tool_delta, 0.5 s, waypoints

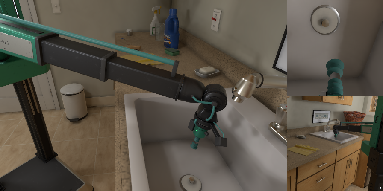R 170 463 483, -18 98 0, -87 -16 -47, 40. Camera 1328, 0 48 88, 100 0 0

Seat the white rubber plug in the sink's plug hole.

R463537428500500500500
